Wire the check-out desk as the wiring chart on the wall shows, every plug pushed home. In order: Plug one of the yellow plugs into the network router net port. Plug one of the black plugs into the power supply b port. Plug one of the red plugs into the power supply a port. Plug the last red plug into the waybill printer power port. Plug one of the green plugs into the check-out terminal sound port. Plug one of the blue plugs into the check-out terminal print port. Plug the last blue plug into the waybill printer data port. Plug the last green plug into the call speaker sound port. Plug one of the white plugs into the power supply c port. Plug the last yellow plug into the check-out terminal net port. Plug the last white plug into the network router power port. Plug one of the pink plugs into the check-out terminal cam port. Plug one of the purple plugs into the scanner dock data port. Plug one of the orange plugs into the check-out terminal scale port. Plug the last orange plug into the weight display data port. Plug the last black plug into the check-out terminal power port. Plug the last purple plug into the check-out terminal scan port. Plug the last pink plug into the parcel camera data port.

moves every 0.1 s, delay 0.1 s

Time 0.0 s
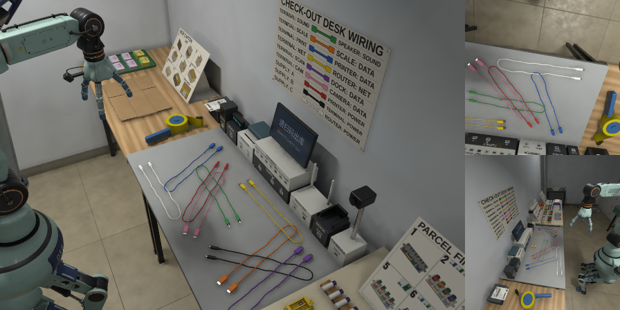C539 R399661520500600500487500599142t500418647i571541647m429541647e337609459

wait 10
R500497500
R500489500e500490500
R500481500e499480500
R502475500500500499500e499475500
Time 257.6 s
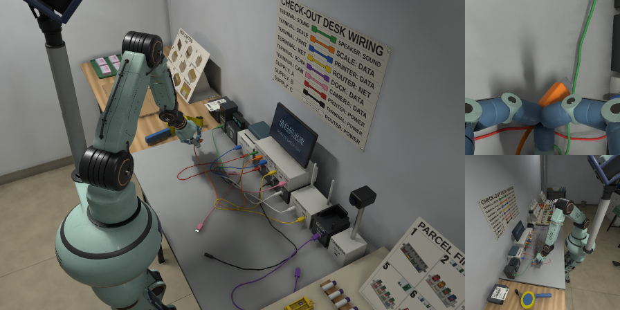C539 R462758593538587531592467480001t500491632i506503629m492506632e432625535

R519505525509516500500
R521507524509516499500
R521509523509516499500
R521511522508515500500
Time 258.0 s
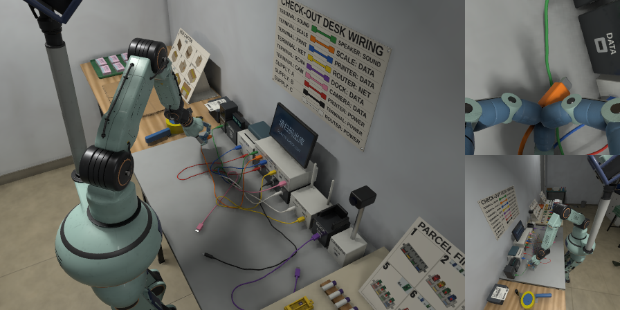C539 R471761604546583532584471453001t500491632i506503629m492506632e433632540

R521514519507514500500
R521516515506511500500
R519516512504507500500
R517511510502504499500
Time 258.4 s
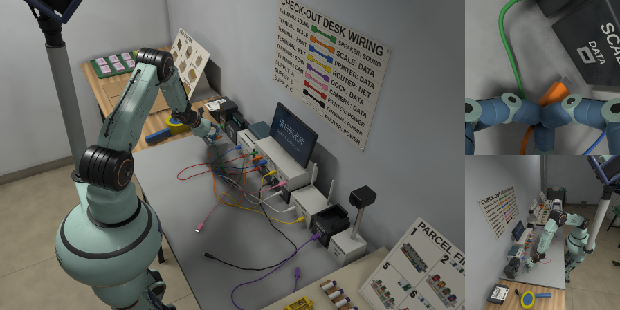C539 R481767611552580530573477436001t500491632i506503629m492506632e436643546

R514505507
R508502504
hold
hold
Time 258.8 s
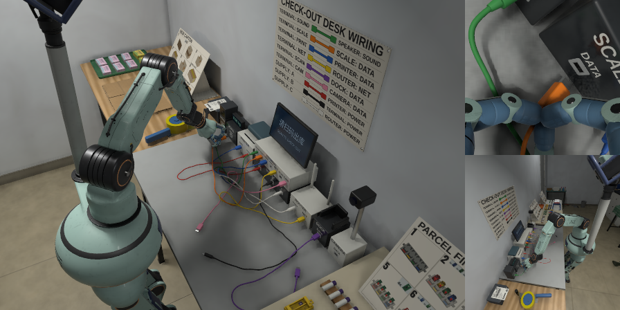C539 R486770613553580529571477434001t500491632i506503629m492506632e439648547

hold
hold
hold
R502500502500501500500
R503500503500502501500
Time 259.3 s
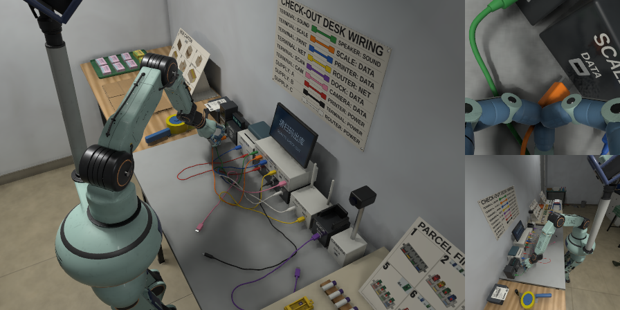C539 R486770614553579530571477434001t500491632i506503629m492506632e439648547

R504500503500502501500
R505500503499502501500
R505500504499502501500
R505500504500503501500
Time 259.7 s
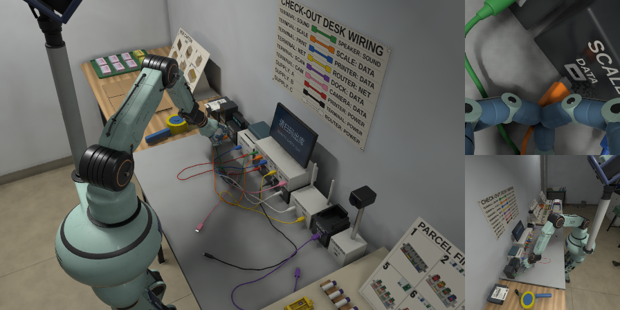C539 R487770615553581527570477432001t500491632i506503629m492506632e440649547

R504500503500502500500
R504500502
R505500502
R505500502
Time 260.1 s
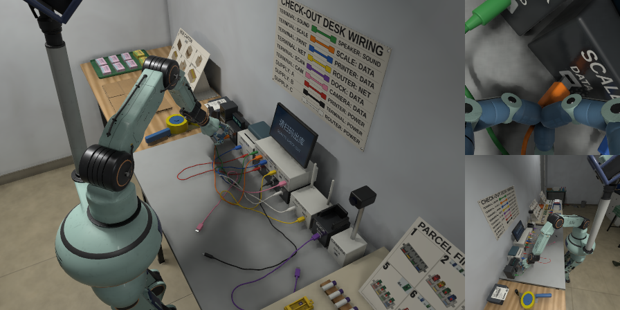C539 R489770616553581526568477431001t500491632i506503629m492506632e440651548

R504500502
R505500503
R506500503
R506500503
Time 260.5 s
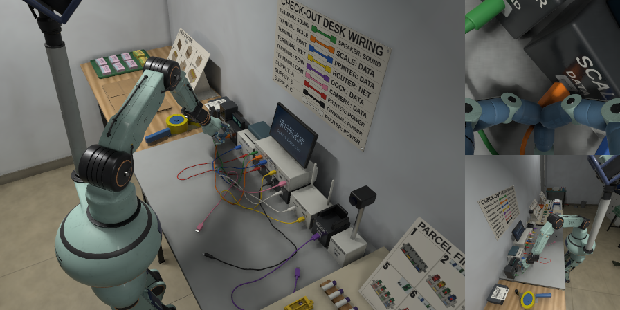C539 R491770617553581526568477431001t500491632i506503629m492506632e441652548

R507500504
R508500504
R508500504
R507500504
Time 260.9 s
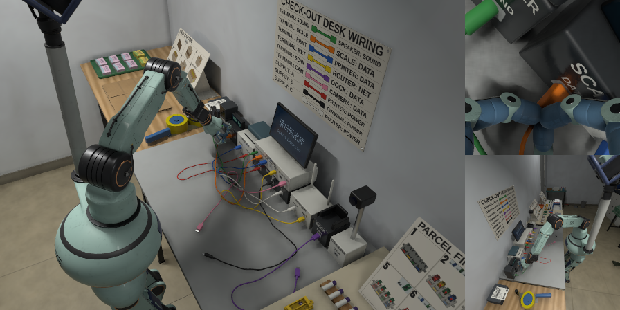C539 R492770617553581526568477431001t500490632i505503628m492506632e442652548

R507500504
R501501501500500500500
hold
hold
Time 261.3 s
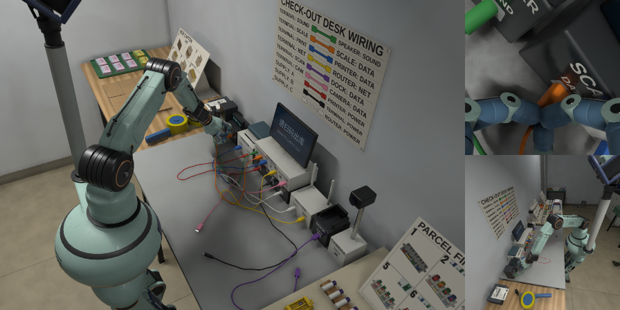C539 R492770617553581526569477431001t500490631i506503628m492506632e442652548

R502500501
hold
hold
R500499500t500507496i496498498
R498499500t500505497i498499499m507495495
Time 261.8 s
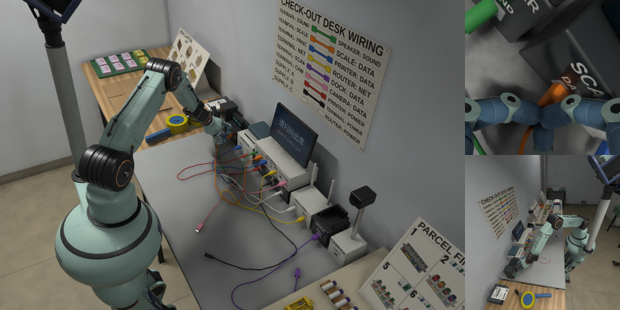C539 R492770617553581526569477431001t500490631i506503628m492506632e442652548

R497500499t500500499i502502502m501498498
R496500498t500495500i506504503m496501500
R494499497t500494501i507504503m494501500
R493496496m494502501
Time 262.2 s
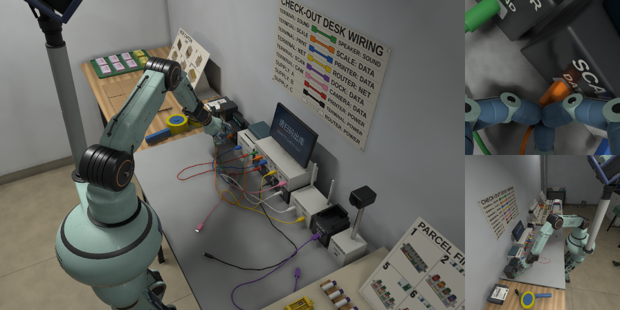C539 R491770617553581526568477431004t500490631i508505630m492506632e441652548

R491488493499498500500m495501501
R489479488498496500500m498500500
R489474478496491500500m501500500
R489474468493487500500t500495500i504502500m497502500
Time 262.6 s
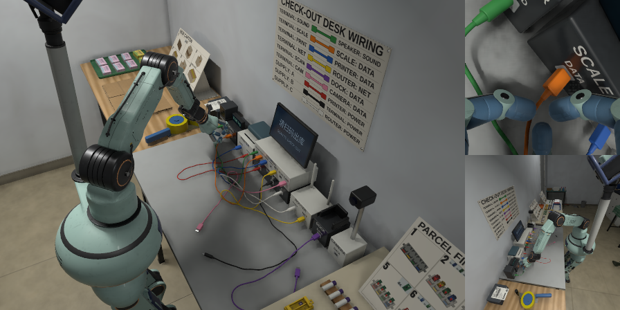C539 R487765614552581527571476433015t500485633i513508632m486508633e439645546

R491475463491485501500
R492477462491484501500
R493480463492484500500
R494481465492484500500
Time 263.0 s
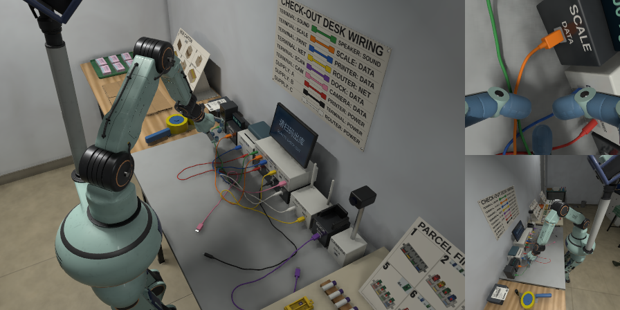C539 R483754599546584528583470454022t500480633i516509632m483509633e439628535

R495482464492483501500
R495484464493482501500
R496486464494483500500
R497488464494483500500
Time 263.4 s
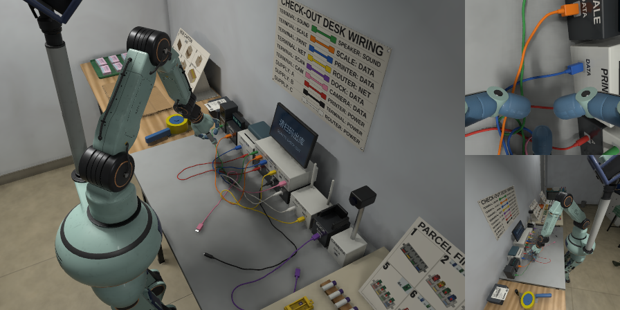C539 R480746584538587530592467480023t500480633i517510632m483510633e439616523

R498490464494483501500
R498491463494482501500
R498492463494483501500
R499494463494484501500
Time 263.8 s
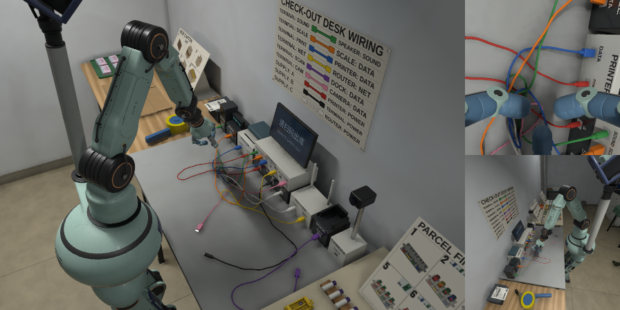C539 R478740568530590532594466507023t500480633i517510632m483510633e439608510

R500496467495485500500
R500498472496488500500
R500499474496489501500
R501499469497486501500
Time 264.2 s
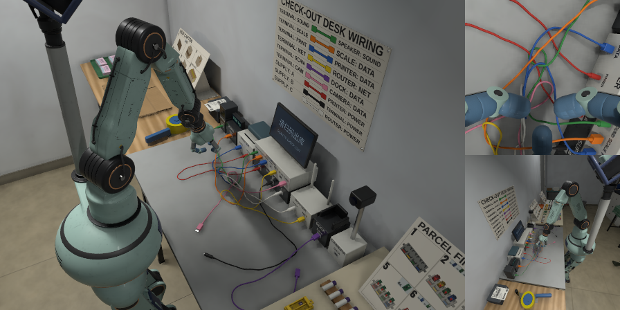C539 R478737554523592531590468530023t500480633i517510632m483510633e439603501

R501498462497484501500
R501499458497483501500
R501500457496482501500
R502500457495482502500
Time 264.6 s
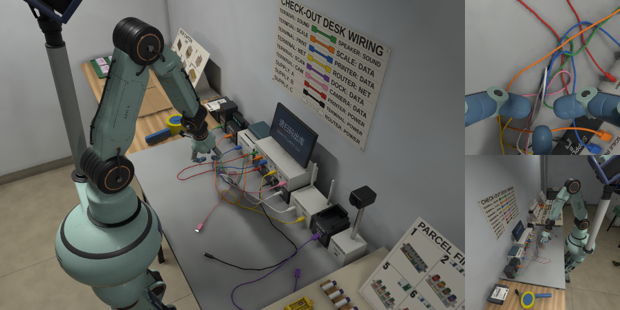C539 R478736538514594531581471552023t500480633i517510632m483510633e440600491

R503501456495482502500
R503502454496482503500
R504503452497482503500
R505504450497482504500
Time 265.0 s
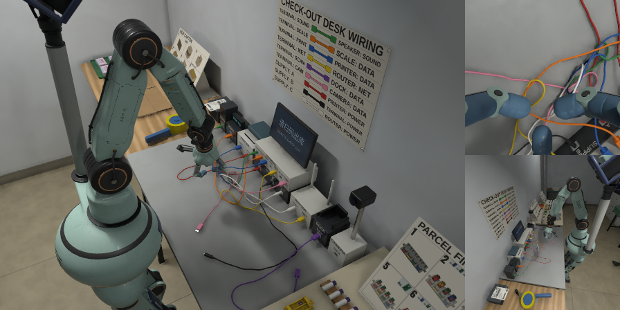C539 R479736519503596528564477573023t500480633i517510632m483510633e441598483

R506505450497483505500
R507507450498483505500
R508508448499483505500
R509510450500484506500
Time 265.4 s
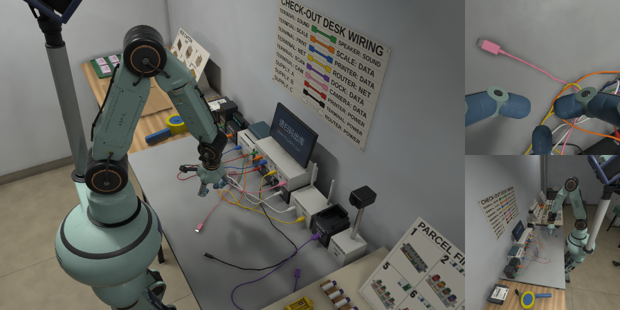C539 R481738497490596525544482588023t500480633i517510632m483510633e448600475

R511513449501484506500
R513516452501485506500
R514519453501485506500
R516523454502486506500
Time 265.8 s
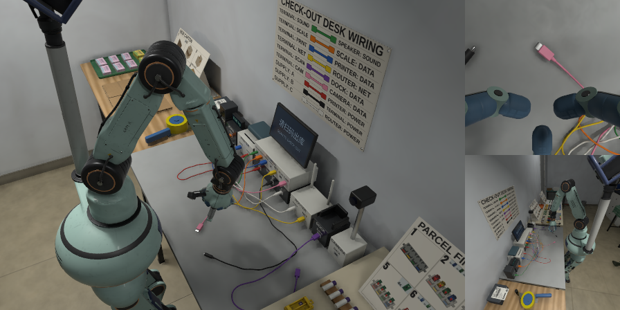C539 R485743475475594524524482595023t500480633i517510632m483510633e461606465

R517526457503487506500
R515527461502488505500
R512527467502490504500
R507527477502491504500
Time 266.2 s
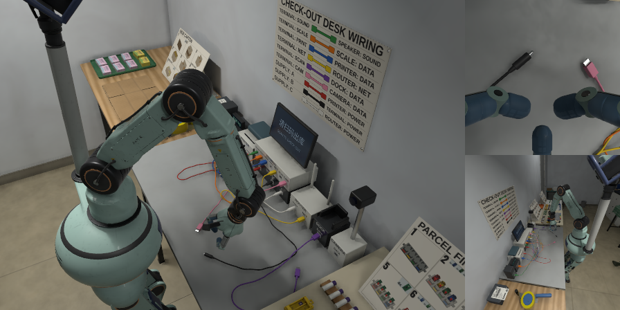C539 R490753456463590523506478597023t500480633i517510632m483510633e475619454

R501525487502492504500
R498521495501495503500
R496516500
R496509502
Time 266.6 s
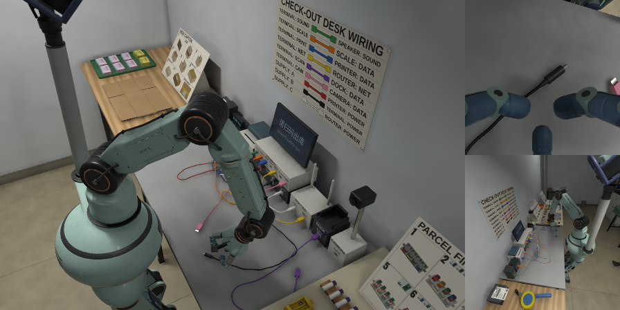C539 R491764449455586522497474597023t500480633i517510632m483510633e484631449

R499503501
hold
hold
R491507504499501500500
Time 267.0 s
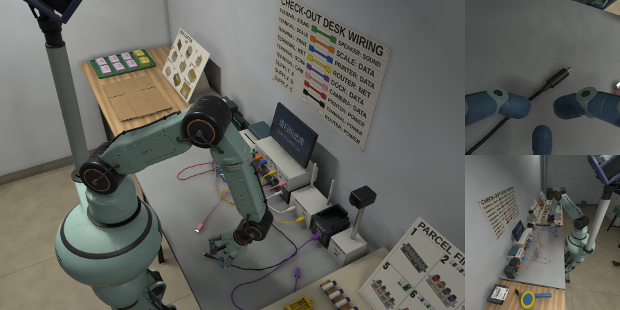C539 R491766450455587521497474597023t500480633i517510632m483510633e485632449

R482514509499502500500
R483517509
R487517507500501500500
R493514504
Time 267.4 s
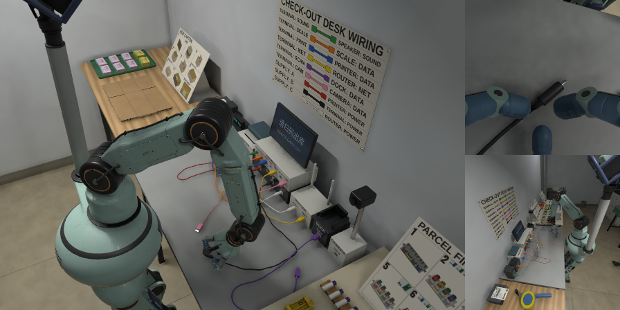C539 R484772453455587522499475597023t500480633i517510632m483510633e486634449

R497511502
R499506501
R500502500
hold
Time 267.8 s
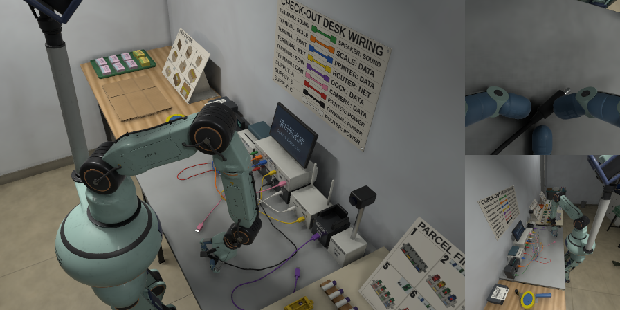C539 R483776454455587522499475597023t500480632i517510632m483510632e489638449

hold
R500502500t500505500i496498500m504498500
R500503500
R500503500t500505500i496498500m504497500
R500503500t500504500i496498500m504497500
Rt500504500m504497500
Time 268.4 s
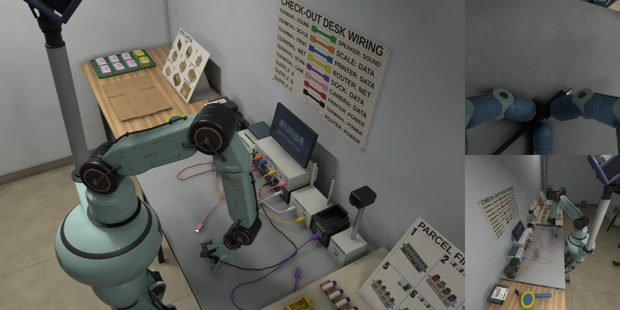C539 R483776453455587522499476597015t500485632i514508632m487508632e489638449

Rt500504500m504497500
Rt500504500i498499500m499500500
Rt500504501i500500501m499500500
Rt500504501
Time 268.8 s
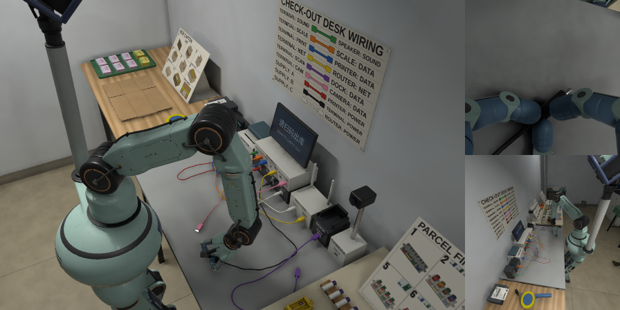C539 R483776454455587522499475597009t500490632i514508632m490506633e489638449

Rt500500499i497499499m503498498
Rt500502496i493496496m507495496
Rt500506495i489494494m510493493
Ri490495495
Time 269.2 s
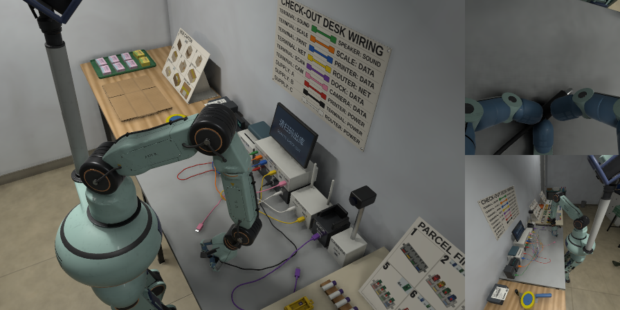C539 R483776453455587522499475597009t500491632i514508632m490506632e489638449

Rt500506497i494497498m508495495
R500498501t500506496m508494494
R499494501
R499491500t500505497i499499500m507494495
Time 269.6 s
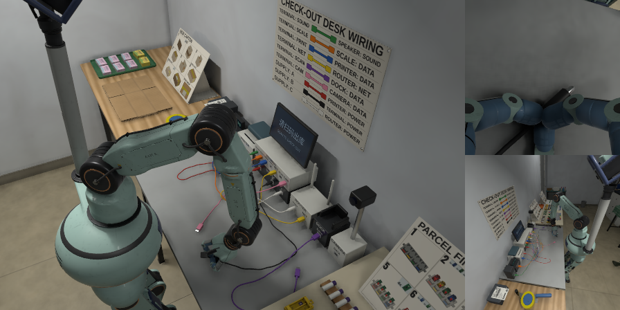C539 R483776454455587522499475597002t500492632i507504628m492507632e489638449

R500489500i500499501m506495496
R501487500
R500486500i499499500m507494495
R500487500
